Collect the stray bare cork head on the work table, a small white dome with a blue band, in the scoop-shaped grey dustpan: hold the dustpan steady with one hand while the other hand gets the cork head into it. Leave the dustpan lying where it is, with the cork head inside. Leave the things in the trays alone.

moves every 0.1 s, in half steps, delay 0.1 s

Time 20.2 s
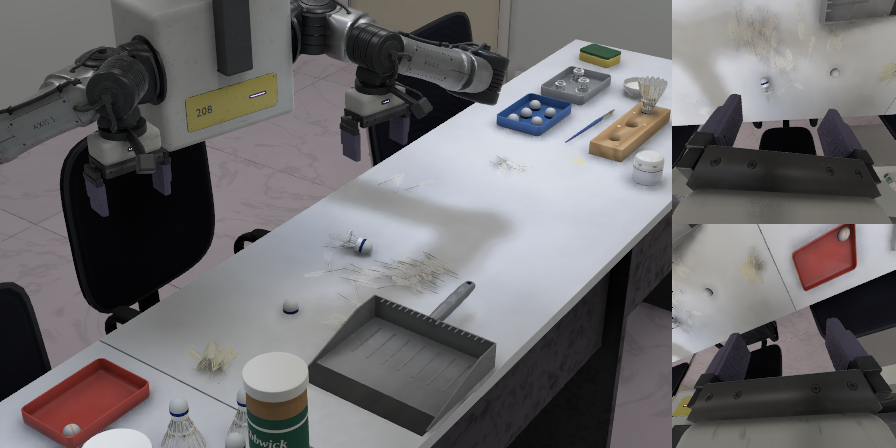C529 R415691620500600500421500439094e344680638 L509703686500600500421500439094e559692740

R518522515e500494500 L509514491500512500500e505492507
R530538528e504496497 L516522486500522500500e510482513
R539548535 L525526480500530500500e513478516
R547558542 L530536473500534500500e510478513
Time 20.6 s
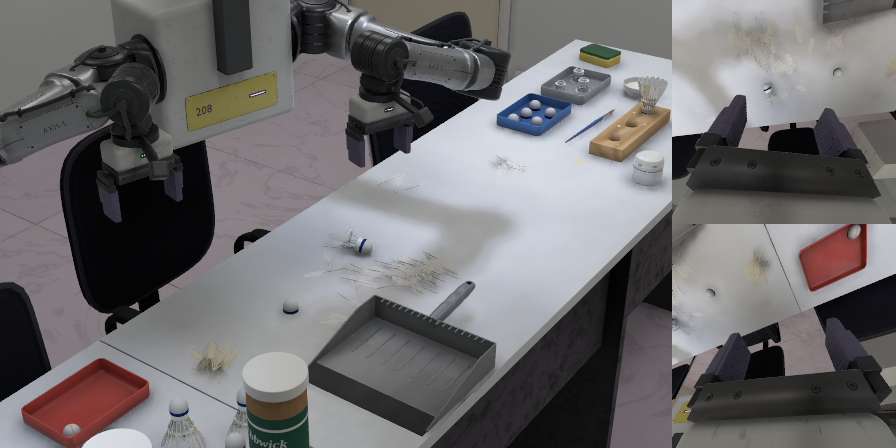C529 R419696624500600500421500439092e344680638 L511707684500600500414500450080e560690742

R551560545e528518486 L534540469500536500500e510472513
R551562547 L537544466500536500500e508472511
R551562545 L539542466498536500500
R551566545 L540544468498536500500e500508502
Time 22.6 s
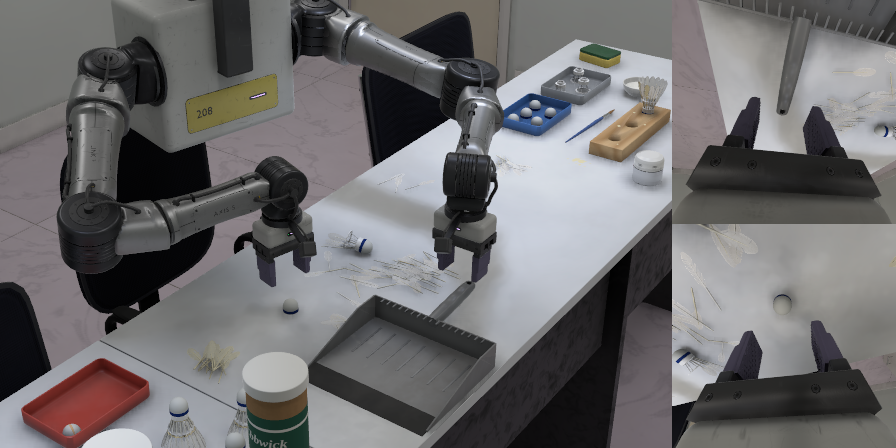C529 R468755667500600500421500439062e394710631 L544747654500600501421499561055e555697735

hold
hold
hold
R503514495 L496512499
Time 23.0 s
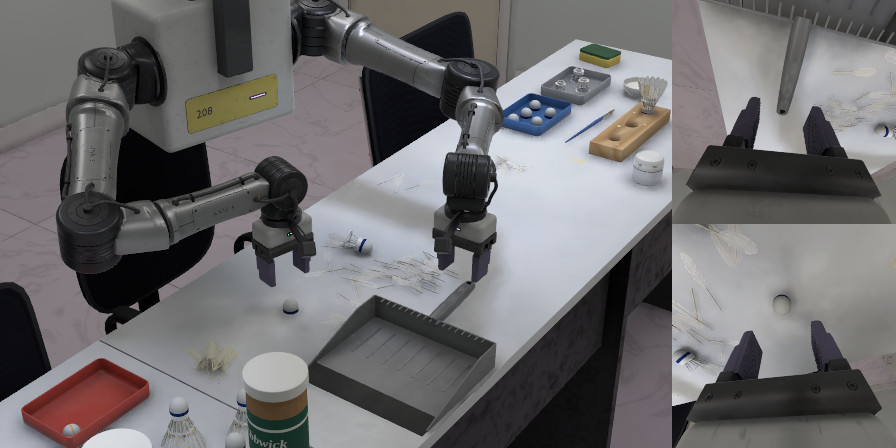C529 R468755667500600500421500439062e394710631 L545747654500600500421500561055e555697735

R505528491e499506504 L493526497
R507544491e499512506 L492544497
R507552491e499520506 L493554495
R503550493 L493558497
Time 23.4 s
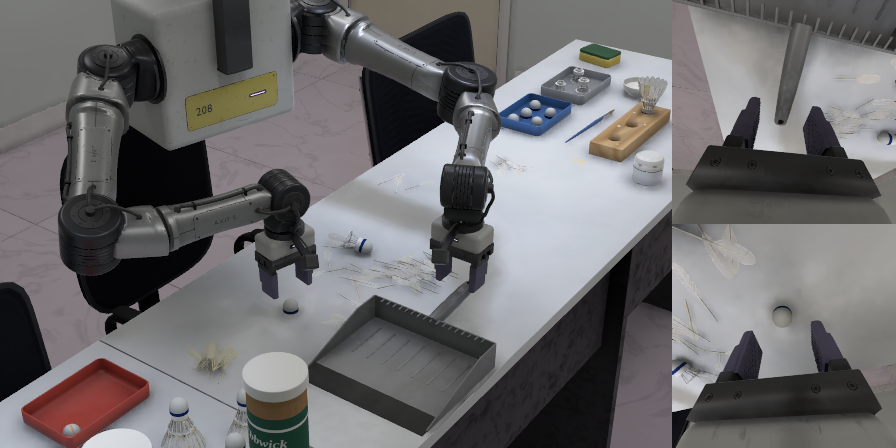C529 R469762665500600500421500439062e394712632 L543754654500600501421499561055e553699735

R501538496 L496548499498500498500
R502530500 L500538500
R502526500 L502528500
R500514500
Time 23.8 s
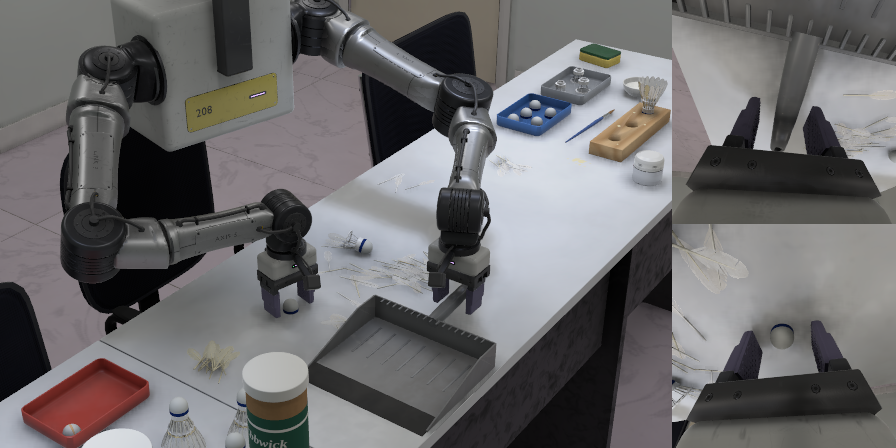C529 R469771664500600500421500439062e394717634 L543764653500600500421500561055e551706734

L500504500
hold
hold
R500500500500500500460 L500500500500500500462
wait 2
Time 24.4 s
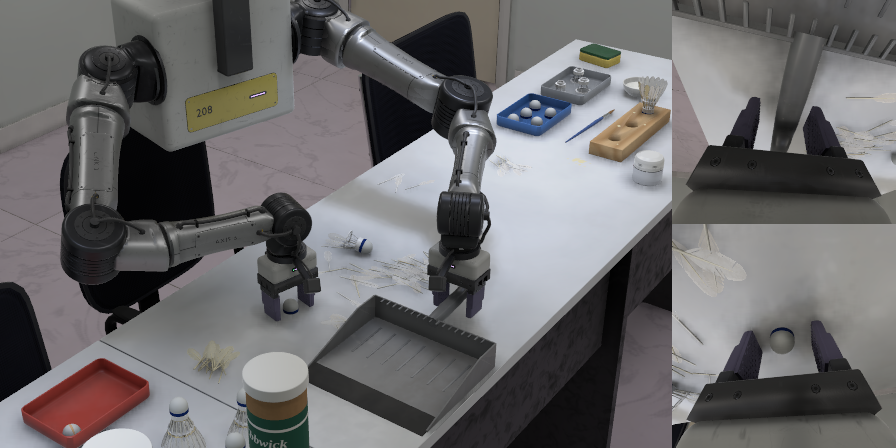C529 R469771664500600500421500439062e394717634 L543764653500600500421501561055e551706734

hold
hold
hold
hold
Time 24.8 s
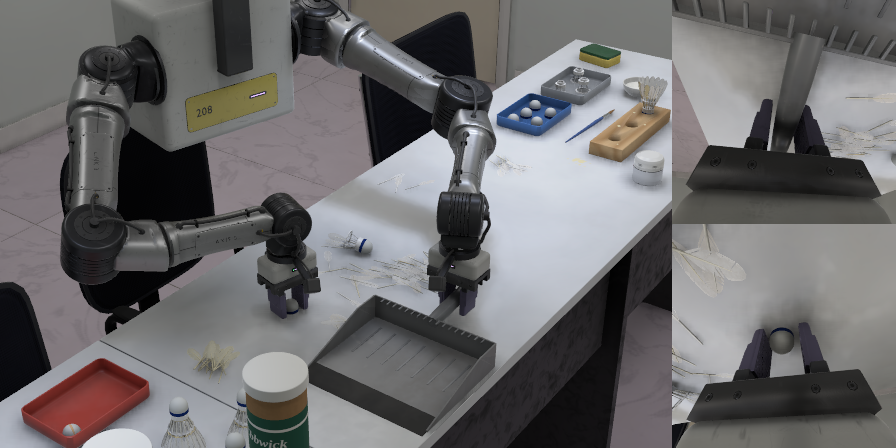C529 R469771664500600500421500439032e394717634 L543765653500600500421501561025e551706734

hold
R502498500
R502482500500500500493 L500500500500500500494
R505460495500500500504
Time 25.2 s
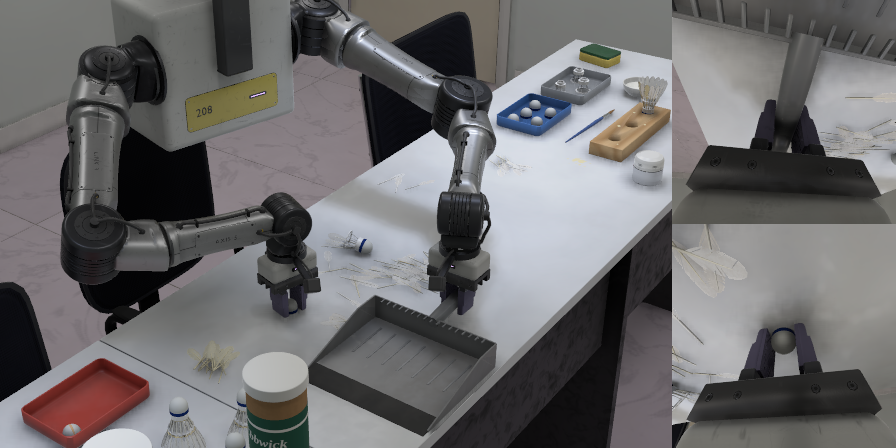C529 R470770664500600500421500439028e394717633 L543765653500600500421500561022e551706734

R514438486
R523426478
R525436478
R521456481
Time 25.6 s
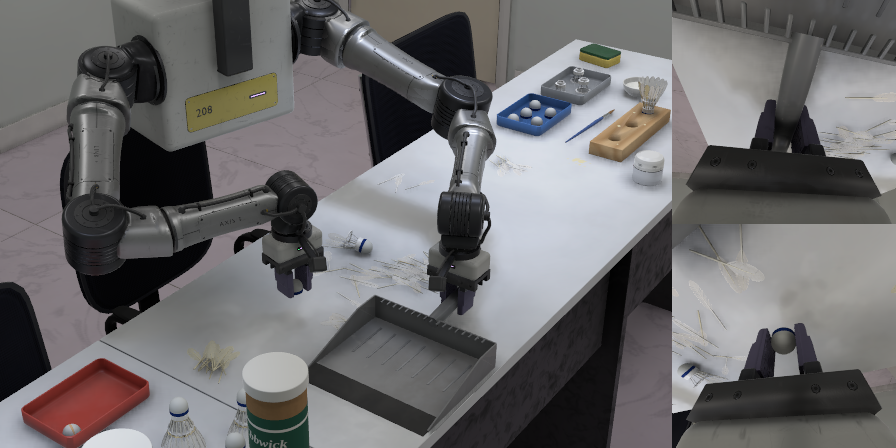C529 R473757661500600500421500439027e396712632 L543765653500600500421500561022e551706734

R512478488
hold
hold
hold
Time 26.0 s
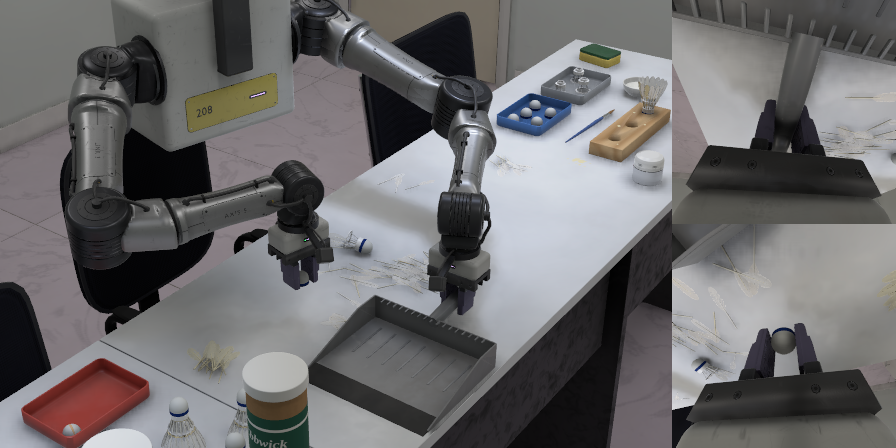C529 R475753659500600500421500439027e398709631 L543765653500600500421500561022e551706734

hold
R512500488e508492499
R528498474e518490499
R550498456e533490503
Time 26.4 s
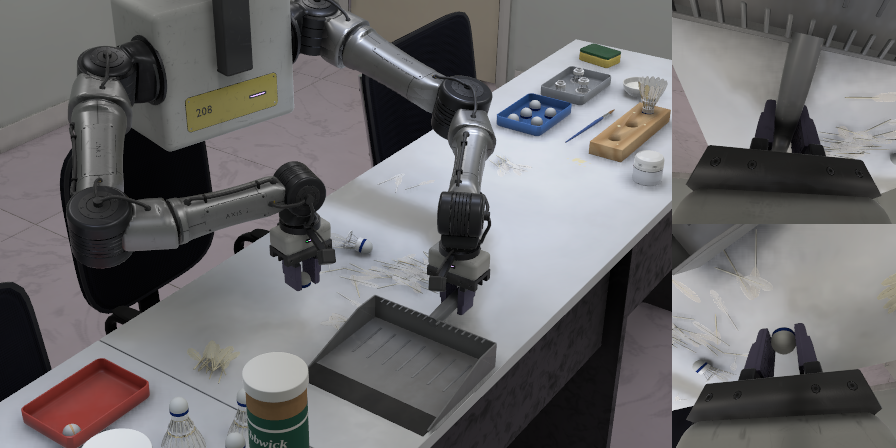C529 R478753656500600500421500439027e400707631 L543764653500600500421500561022e551706734

R566498444e545492505
R575498434e556490508
R579500430e562492511
R580500428e567490516
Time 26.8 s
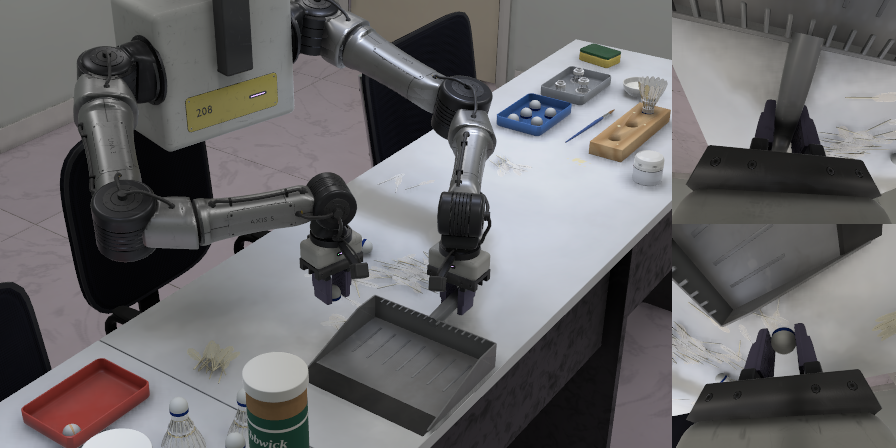C529 R491753645499600501421500439027e408706632 L543764653500600500421500561022e551706734

R580502428e574490521
R579508430e577492529
R573522435e578498535
R557540449e568506536
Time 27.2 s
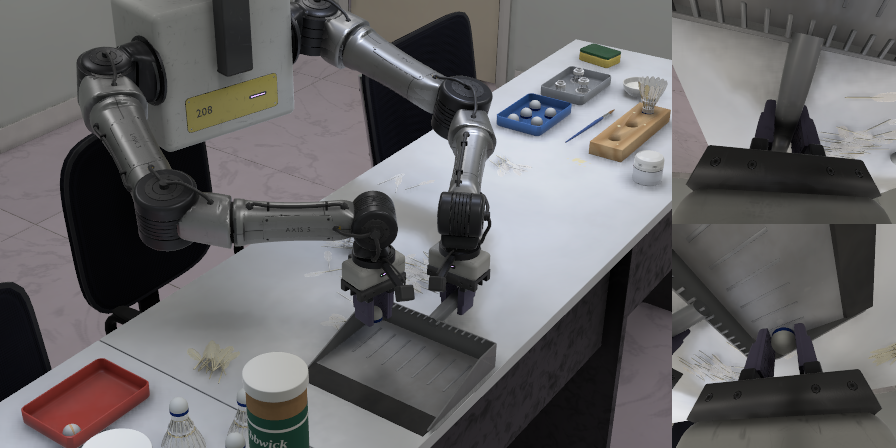C529 R508754630499600501421500439027e424704637 L543764653500600500421500561022e551706734

R539554464
R521554481
R509548491
R503536495
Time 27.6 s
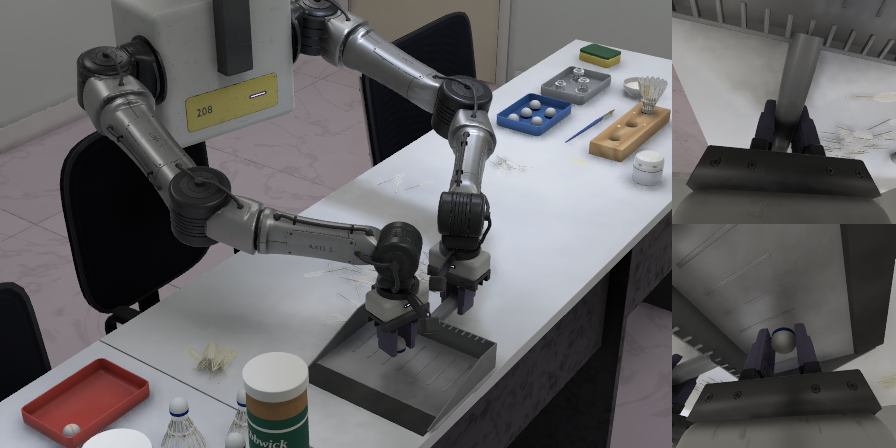C529 R515765623500600500421500439027e437707644 L543764653500600500421500561022e551706734

R502528498
R500516500
hold
hold
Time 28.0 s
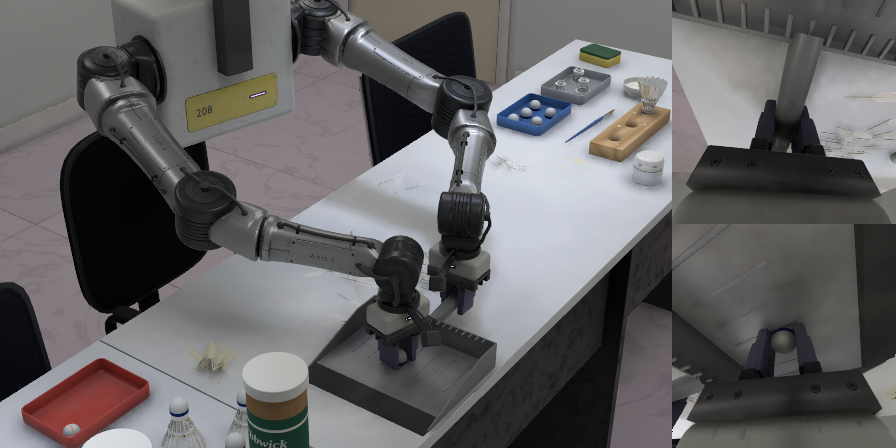C529 R516770623500600500421500439027e438710646 L543765653500600500421500561022e551706734

hold
hold
hold
R500500500500500500523
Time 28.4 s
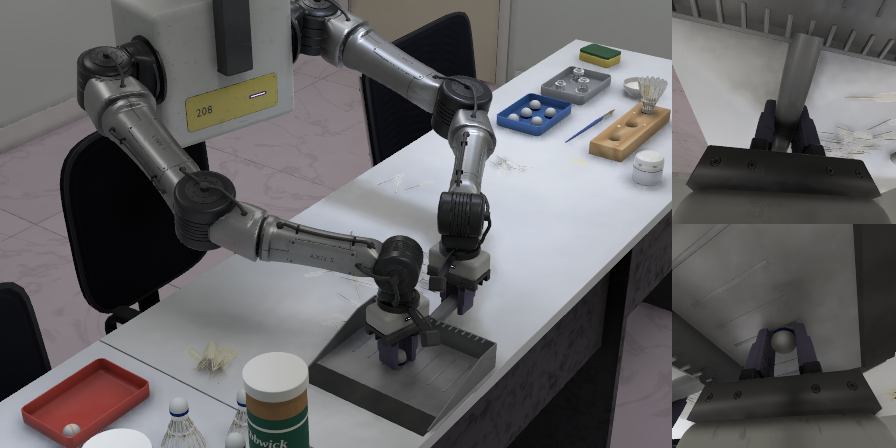C529 R515769623500600500421500439027e438710646 L543765653500600500421500561022e551706734

hold
hold
hold
hold
hold
